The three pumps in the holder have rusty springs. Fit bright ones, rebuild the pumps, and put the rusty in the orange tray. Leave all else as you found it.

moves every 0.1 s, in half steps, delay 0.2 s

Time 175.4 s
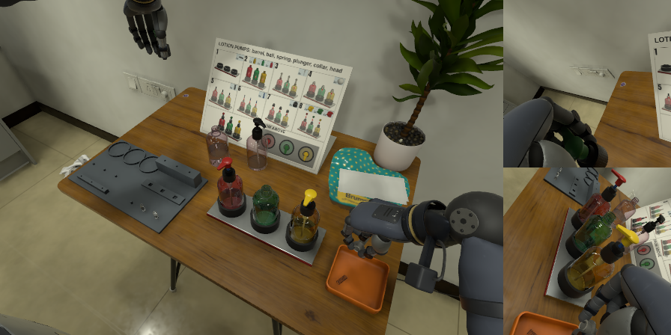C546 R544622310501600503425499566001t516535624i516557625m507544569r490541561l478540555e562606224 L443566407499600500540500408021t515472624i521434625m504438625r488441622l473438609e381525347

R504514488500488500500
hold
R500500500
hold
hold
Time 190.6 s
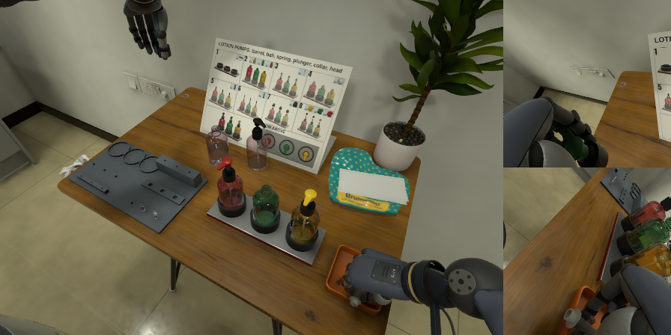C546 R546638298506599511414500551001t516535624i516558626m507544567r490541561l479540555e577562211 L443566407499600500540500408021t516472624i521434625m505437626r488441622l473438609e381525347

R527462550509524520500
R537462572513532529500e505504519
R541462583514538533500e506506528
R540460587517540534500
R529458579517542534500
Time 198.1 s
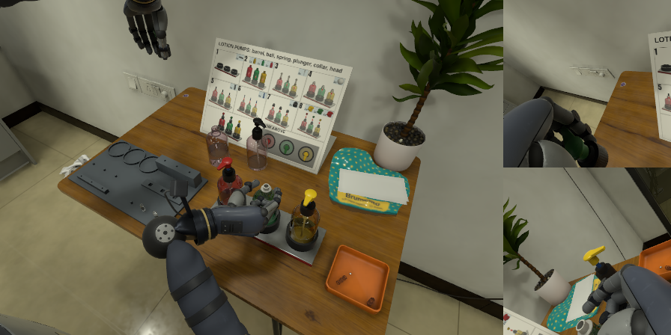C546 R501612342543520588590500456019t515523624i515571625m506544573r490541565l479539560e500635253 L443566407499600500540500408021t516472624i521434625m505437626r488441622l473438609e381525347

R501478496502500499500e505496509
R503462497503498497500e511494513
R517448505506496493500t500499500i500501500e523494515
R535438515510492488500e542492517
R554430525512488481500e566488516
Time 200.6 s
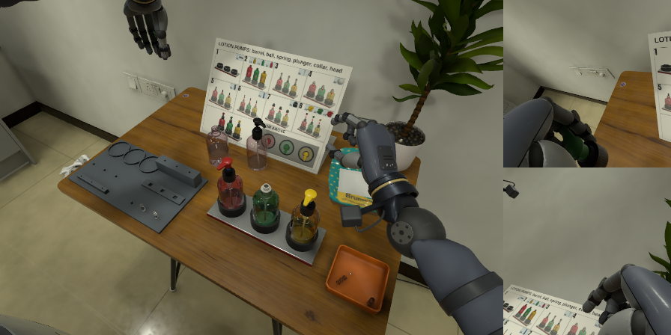C546 R534587351461548579510417555021t515522624i515572625m506544574r490541566l479539560e575582226 L443566407499600500540500408021t516472624i521434625m505437626r488441622l473438609e381525347

R521586448457492471500e501480468
R525586440457496471500e500478470
R520578433459498475500
R521574430459502476500
R523574428458504479500
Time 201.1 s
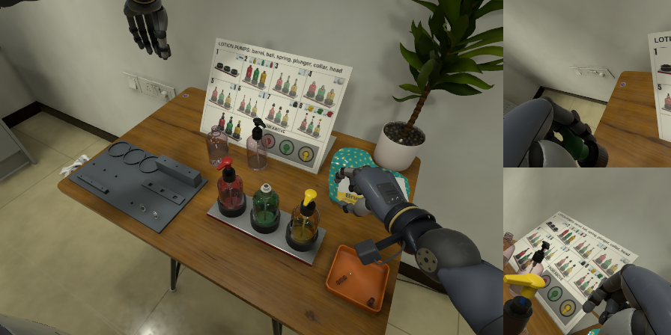C546 R540612336475583551486445582021t515522624i515572625m506544574r490541566l479539560e576574217 L443566407499600500540500408021t516472624i521434625m505437626r488441622l473438609e381525347

R523572428458504479500
R520570431461502480500
R515558443469502484500
R512538462479502489500
R507522478487500494500
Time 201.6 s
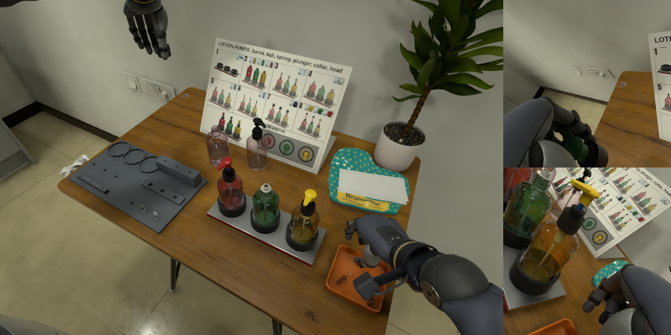C546 R547632316493598518481481596021t515522624i515572625m506544574r490541566l479539560e576568210 L443566407499600500540500408021t516472624i521434625m505437626r488441622l473438609e381525347

hold
hold
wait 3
Rt500496501i500504501
Rt499488502i499512502
Rt500476501i500523501
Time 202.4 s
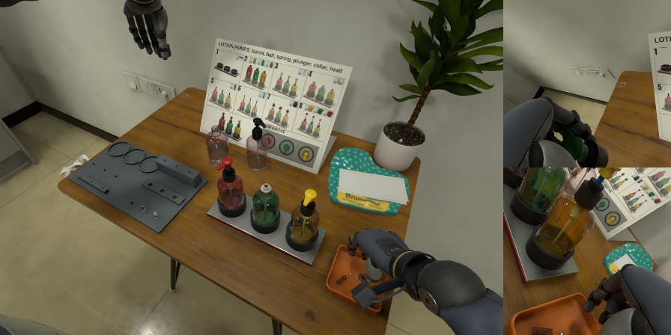C546 R548636312497599510481490598021t515522624i515572625m506544574r490541566l479539560e576567210 L443566407499600500540500408021t516472624i521434625m505437626r488441622l473438609e381525347

Rt500476499i500523499
Rt501482498i501516497
Rt500490499i500511497
Rt500493499
Rt500495499i500506498
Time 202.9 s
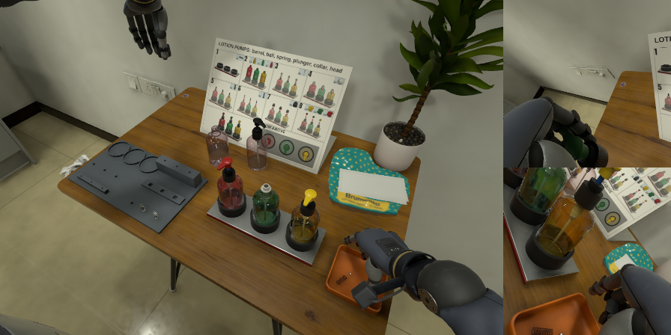C546 R548636312497599510481490598063t515494624i515599626m506544574r490541566l479539560e576567210 L443566407499600500540500408021t516472624i521434625m505437626r488441622l473438609e381525347

hold
Rt500504501i500496501
R499502498t500511501i500488501
R497504499t500514501i500488500
R497508499t500511498
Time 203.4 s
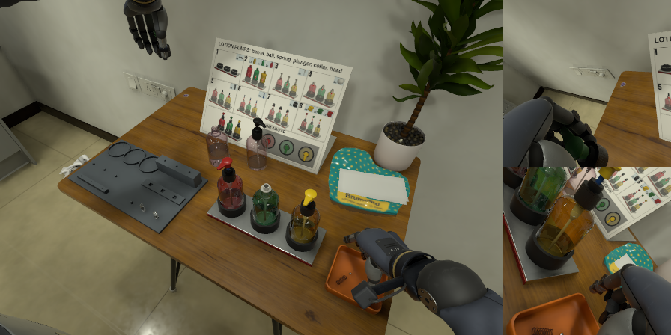C546 R548636312497599510481490598066t515491624i515600626m506544574r490541566l479539560e576567210 L443566407499600500540500408021t516472624i521434625m505437626r488441622l473438609e381525347

R498512501t500510493i500491488
R500514500t500512485i500488482
R500514500t501510485i501490485
R500518500t501511489i501491493
R498520501t501511495i501490499
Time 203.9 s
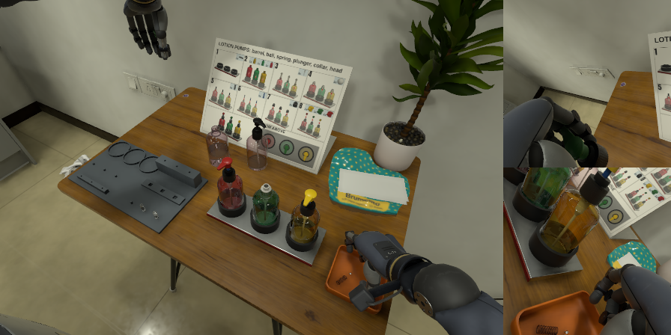C546 R548639311497599510481490598034t516513614i515579611m506544574r490541566l479539560e576569210 L443566407499600500540500408021t516472624i521434625m505437626r488441622l473438609e381525347

R498526501t501509498i502488499
R500528500t501510500i501492500
R500530500t501506500i501495500
R500528500t500505500i500497500
R499522498t500499499
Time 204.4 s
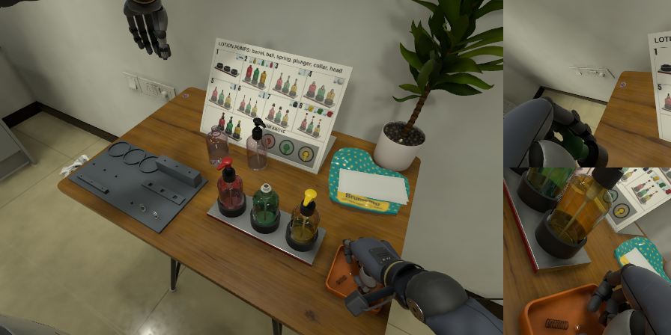C546 R548645312497599510481490598012t517527607i518565608m506544574r490541566l479539560e576572211 L443566407499600500540500408021t516472624i521434625m505437626r488441622l473438609e381525347

R500512500i501495499m500500499r500500499l500501498
R500506500t500502500i500499500m500500501r500499501l500501500
Rt500500501i500498499m500500501r500499500
Rt500503500i500497499m500500498r500500498l500500498
Rm500500497
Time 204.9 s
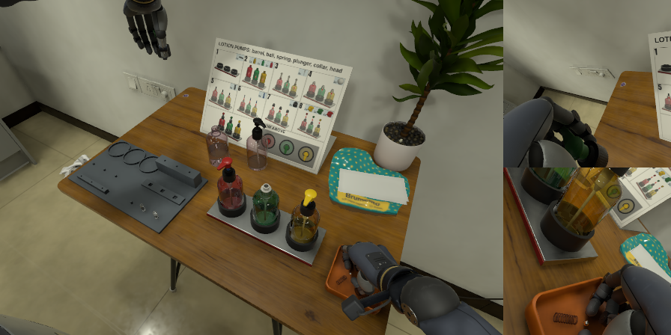C546 R548649312497599510481490598007t517530606i518561608m506544574r490540566l479540559e575574212 L442566407499600500540500408021t516472624i521434625m505437626r488441622l473438609e381525347

Rt501502499i501496499m500500497r500500497
Rt501502500i501497499m500500497r500500497l501501498
Rt500502500i500497499m500500497l501501498
Rm500500497r500500497l501501498
Rt500502500i500498500m500500497r500501497l500500498
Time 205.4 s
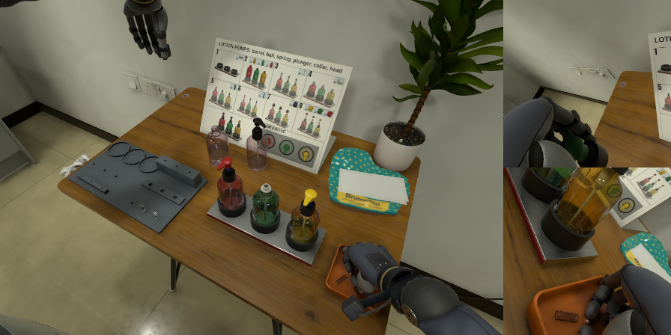C546 R548649311497599510481490598002t518534605i519557606m506544570r490540562l479540556e575574212 L443566407499600500540500408021t516472624i521434625m505437626r488441622l473438609e381525347

Ri500498500m500500497l500500498 Lt501482495
Rt500502500r500501498l500500498
Rt500502500i500498500m500501498r500501498l500501498
Rt500502500i500498500r500501499
hold
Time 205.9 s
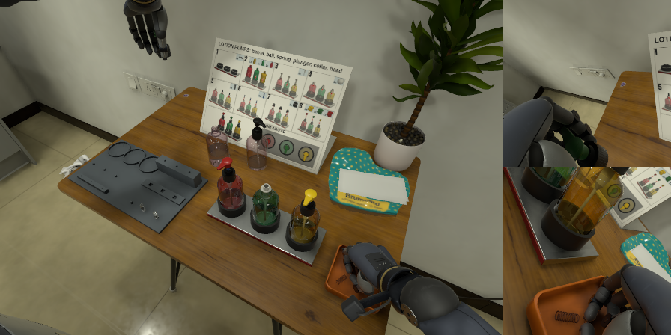C546 R548650312497599510481490598000t518536604i519554606m506544565r490541558l478541553e575575212 L443566407499600500540500408021t515472624i521434625m505437626r488441622l473438609e381525347

Rt500502500i500498500r500501500
hold
Ri500497499
Rt501503500
Lt503482494m500504498
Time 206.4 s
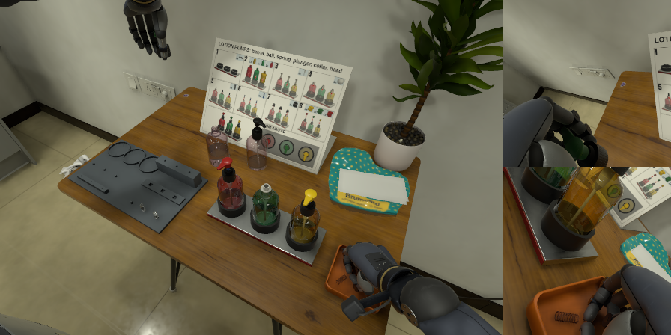C546 R548649312497599510481490598000t518537605i519553607m506545564r490542557l478542552e575574212 L443566407499600500540500408021t515472624i521434625m505437626r488441622l473438609e381525347

hold
hold
hold
hold
R500498500
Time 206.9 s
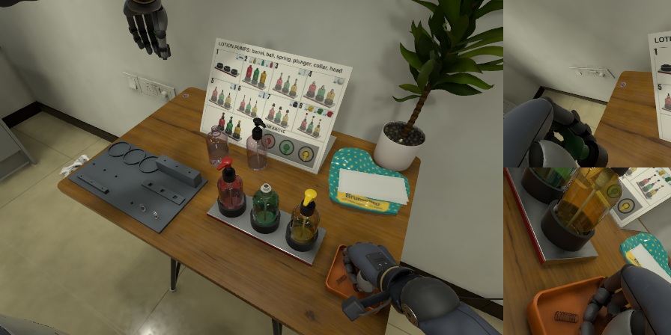C546 R548649312497599510481490598000t518537606i519554607m506545564r490542557l478542552e575574212 L443566407499600500540500408021t515472624i521434625m504438625r488441622l473438609e381525347

R500494500
R500488500
R501480497t500503498i501496498
R501468497
R498456501
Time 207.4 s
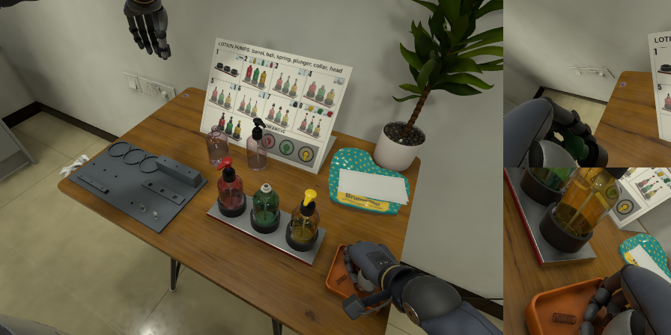C546 R548648311497599510481490598000t518537606i519554607m506545564r490542557l478542552e575574212 L443566407499600500540500408021t515472624i521434625m504438625r488441622l473438609e381525347

R489442510499498498500
R480428527497494499500
R469420543497492499500
R461416557497490499500
R457416563496488499500
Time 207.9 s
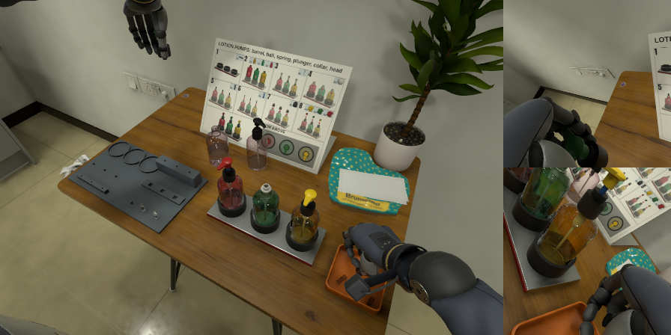C546 R545633315498600509478491597000t518537606i519553608m506545564r490542557l478542552e576570212 L443566407499600500540500408021t515472624i521434625m504438625r488441622l473438609e381525347

R456416565496488499500
R456416565497490499500e496522599
R453416564497490499500
R452422560497488499500
R446436556497486499500
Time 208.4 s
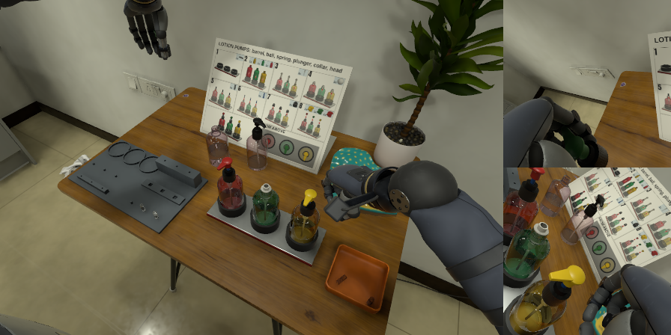C546 R534610332498600506469494595000t518537606i519553608m506545564r490542557l478542552e576579232 L443566407499600500540500408021t515472624i521434625m504438625r488441622l473438609e381525347

R432470542497486499500
R417502528496484499500
R408524517495482498500
R410534510497484497500
R429530505497488499500
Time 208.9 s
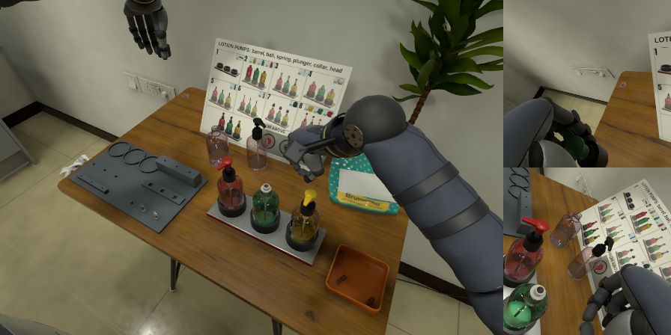C546 R516601343499600502456498590000t518537606i519553608m506545564r490542557l478542552e571581257 L443566407499600500540500408021t515472624i521434625m504438625r488441622l473438609e381525347

R456520503498492501500
R481510501
hold
hold
R500500500
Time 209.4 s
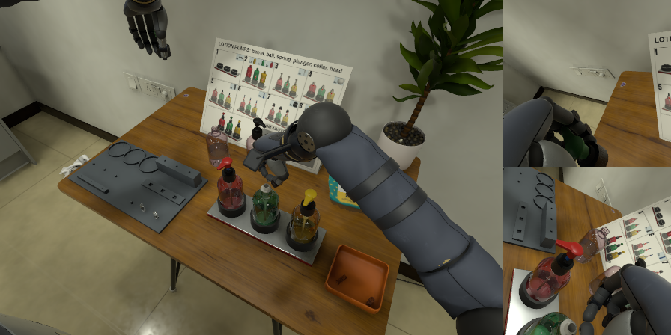C546 R502607344499600500449500586000t518537606i519553608m506545564r490542557l478542552e565585267 L443566407499600500540500408021t515472624i521434625m504438625r488441622l473438609e381525347

hold
R497502499
R497506499
R497512497
R497518497
R499518498
R499516498
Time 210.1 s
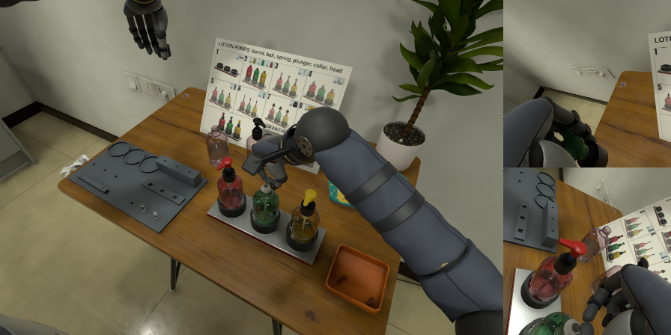C546 R502609344499600500449500586000t518537606i519553608m506545564r490542557l478542552e565586267 L443566407499600500540500408021t515472624i521434625m504438625r488441622l473438609e381525347

R500512500 Lm500503500
R500508500t500502499
Rt500501500i500499500
Rt500499500i500501500
Rt500498500i500503500
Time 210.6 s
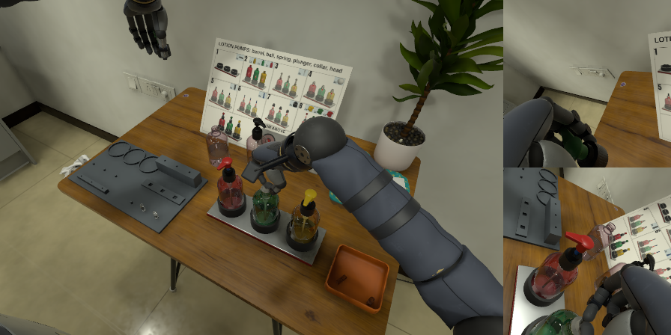C546 R502612344499600500449500586000t518537606i519553608m506545564r490542557l478542552e564588265 L443566407499600500540500408021t515472624i521434625m504438626r488441622l473438609e381525347

Rt500496500i500504500
Rt500496500i499507500m500499504r500498503l500499501
Rm500500506r500498504l501497503
Rm500500506r500498504l501498504
Rm500500506r500498503l501498503
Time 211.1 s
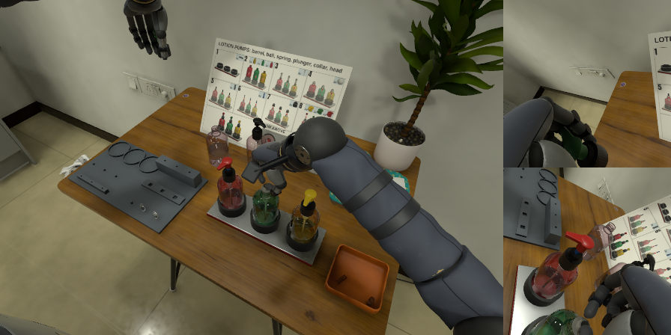C546 R502612344499600500449500586003t518533606i519559608m506544566r490541559l478541553e564588265 L443566407499600500540500408021t515472624i521434625m504438626r488441622l473438609e381525347

Rt500500501m500500502r500499503l500501504
Rm500500502l500501503
Rm500500502r500500502l500500503
Rm500500502r500501502
Rm500500501
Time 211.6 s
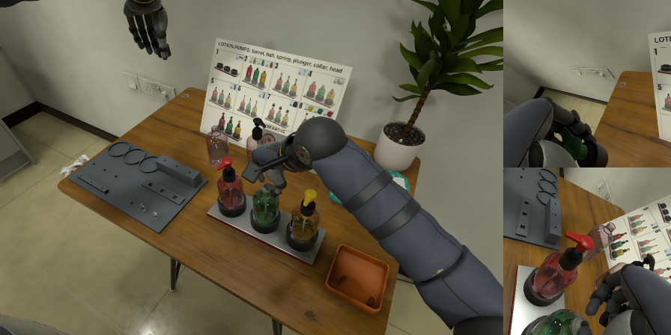C546 R502612344499600500449500586005t518533607i518561608m506544573r490539564l479539559e564588265 L443566407499600500540500408021t515472624i521434625m504438626r488441622l473438609e381525347

R498494501 Lm500504498
R494486500
R479472501500502500500
R459458504501504502500
R433450508502508506500
R414448508502510506500
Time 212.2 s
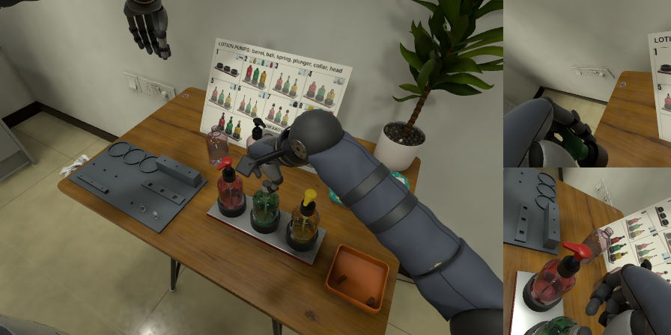C546 R499608344499600500450499586005t518533607i518561608m506544574r490540566l479539560e564587267 L443566407499600500540500408021t515472624i521434625m504438625r488441622l473438609e381525347

R405460509502510506500
R403478510502510506500
R405510509501508504500e445504554
R405536509503506503500e443518542
R407552508
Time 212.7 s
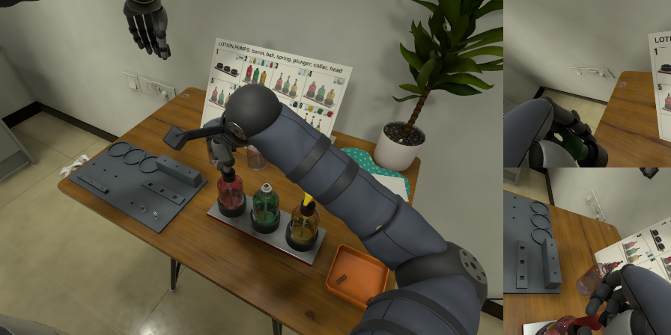C546 R475599347494600502458495590005t518533607i518561608m506544574r490540566l479539560e553585284 L443566407499600500540500408021t515472624i521434625m504438625r488441622l473438609e381525347

R405558509501504504500
R406560511
R405560509503504501500
R407560508503504501500
R407560508501504504500
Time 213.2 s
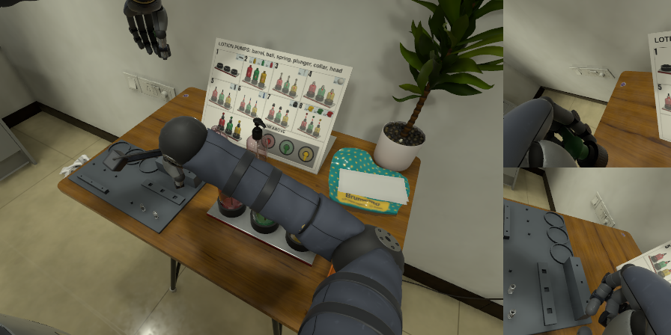C546 R450613350492600503461494592005t518533607i518561608m506544574r490540566l479539560e535592294 L443566407499600500540500408021t515472624i521434625m504438625r488441622l473438609e381525347

R412556509501504504500
R417552507503504503500e437510514
R438538506e461486521
R463522505e482476520
R485510501e493484511
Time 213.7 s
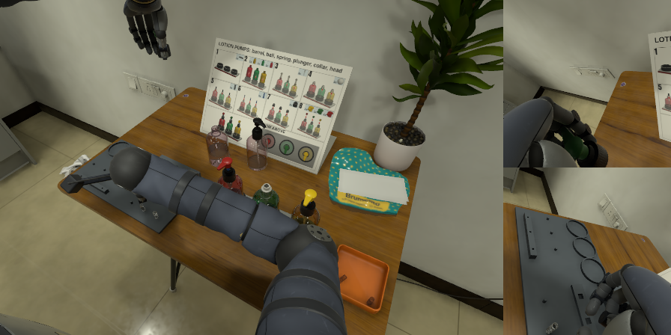C546 R427628352490599505464492593005t518533607i518561608m506544574r490540566l479539560e516599298 L442566407499600500540500408021t515472624i521434625m504438625r488441622l473438609e381525347

R496504499
R500500500
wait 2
Rt500496504i499505506m500500504
Rt500485514i499518516m499501521
Rt499469517i501533517m498522542
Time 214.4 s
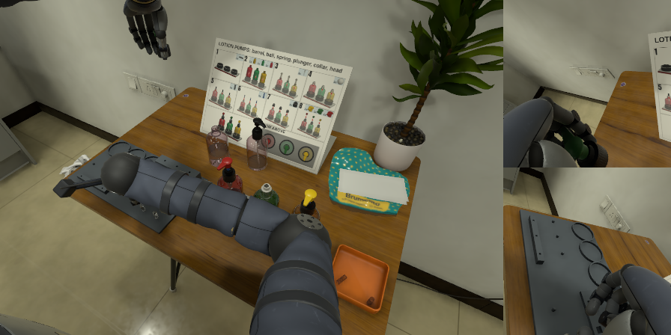C546 R423630353490599505465491593005t518533607i518562608m506544574r490540566l479539560e513596301 L443566407499600500540500408021t515472624i521434625m504438625r488441622l473438609e381525347

Rt499464511i503534509m500555544
Rt499471502i506524500m501554527
Rt498484499i505511498m502540508
Rm501517500
hold
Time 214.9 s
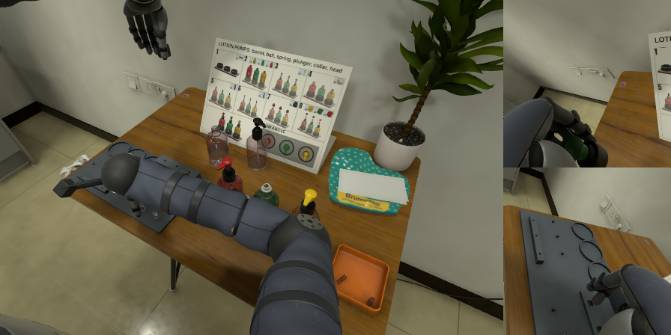C546 R423630353490599505465491593093t517492623i522603625m506595626r490540566l479539560e513596301 L443566407499600500540500408021t515472624i521434625m504438625r488441622l473438609e381525347

hold
R500502500t500509501i500496501m500496500e503494503
R500504500t500517501i500488501m500488500e504488505
R502508499i500487501m500488500e506488504
R502512499t500513500i500489500m500488500e506490504
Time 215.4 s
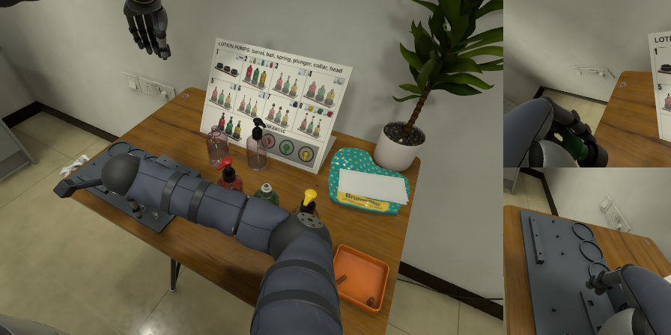C546 R423631353490599506465491593095t515493624i523603625m506604625r490540566l479539560e513596301 L443566407499600500540500408021t515472624i521434625m504438625r488441622l473438609e381525347

R502516499t500514500i500489500m500488500e505496502
R502514499t500515500i500489500m500488500
R502516499t500514500i500490500m500488500
R502518499t500510500i500489500m500488500
R502520499t500508500i500488500m500488500
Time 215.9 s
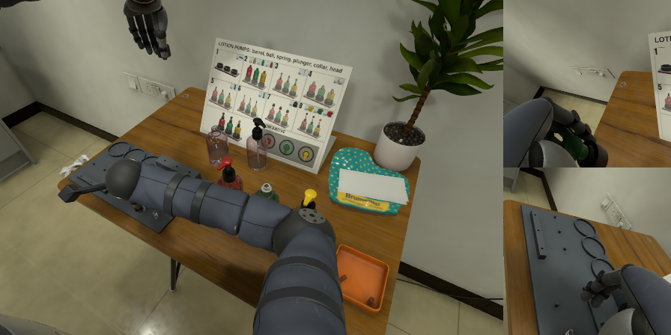C546 R424634353490599505465491593051t515517624i523582626m506583625r490540566l479539560e514594302 L443566407499600500540500408021t515472624i521434625m504438625r488441622l473438609e381525347

R502522499t500506500i500487500m500488500
R500524500t500502499i500498499m500498499
R500522500t499500500i500496500m500497500
R500516500t500500499i500497500
R500512500t500505499i500494499m500495499r500500498l500501498
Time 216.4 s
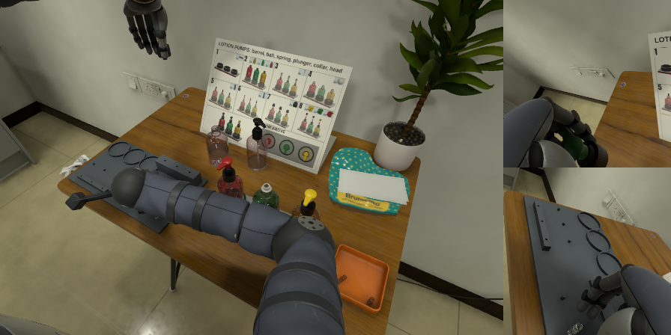C546 R424640353490599505465491593027t515527624i523569625m506569625r490540566l479539560e514597300 L443566407499600500540500408021t515472624i521434625m504438625r488441622l473438609e381525347

Rt500499501i500499500m500499500r500500501l500501500
Rt500502500i500498499m500499499r499500500l501500500
Rt500500501i500498501m500498501r500500501
Rt500504500i500496500m500496500 Lt501482495
Ri500496500
Rt500504500i500494500m500495500
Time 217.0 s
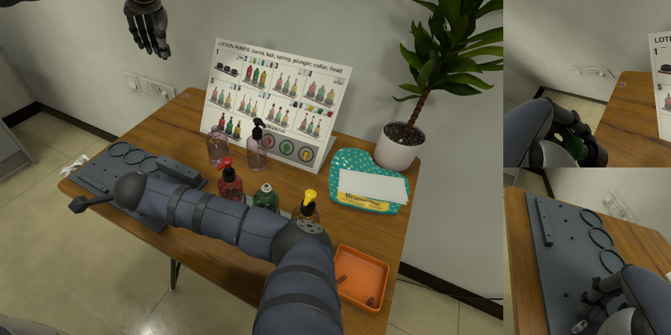C546 R424642353490599505465491593021t515528624i523563625m506565625r490540566l479539559e514598299 L443566407499600500540500408021t515472624i521434625m504438625r488441622l473438609e381525347

Rt500504500m500496500
Rt500504500i500495500m500496500
Rt500504500i500494500m500495500
Rt500504500i500494500m500495500
Rt500504500m500495500
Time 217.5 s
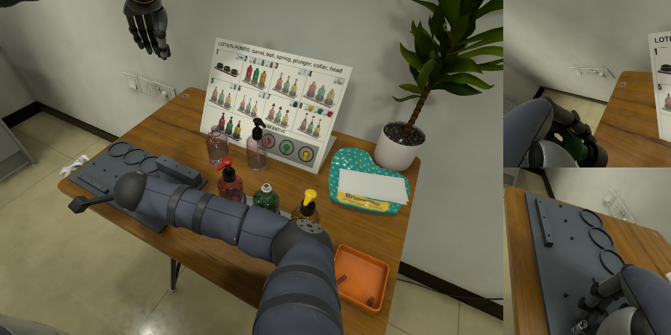C546 R424642353490599505465491593009t515534624i523556626m506559625r490540566l479539559e514598299 L443566407499600500540500408021t514472624i521434625m504438626r488441622l473438609e381525347

Rt500499500i500498499m500495500
Rt501504498i499496498m500499499
Rt501507498r500500497l500500498
Rt501507498
Rr500500497l500500497 Lt503481495
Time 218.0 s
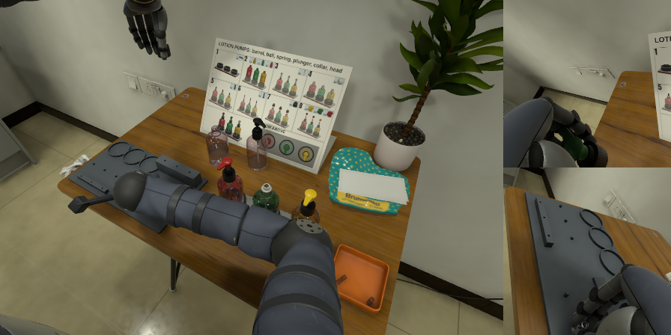C546 R424642353490599506465491593002t515535624i524551626m506552625r490540566l479539559e514598299 L443566407499600500540500408021t514472624i521434625m504438626r488441622l473438609e381525347

Ri499496499m500499499r500500497
Rl500500498
Rr500501498l500501498
hold
hold
